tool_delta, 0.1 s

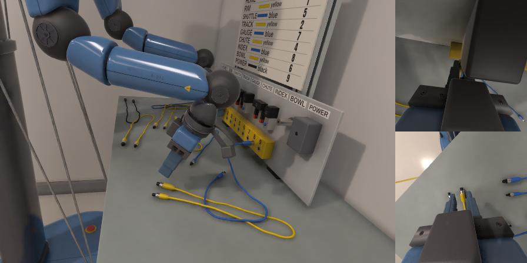R -33 299 490, -40 91 13, 30 0 96, 26. L 124 291 941, 41 91 10, 25 0 -97, 13. Base. Camera 362, 4 38 92, 99 -12 0

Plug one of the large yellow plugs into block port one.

R498501500500500500500 L503500501500502500487 B500500500
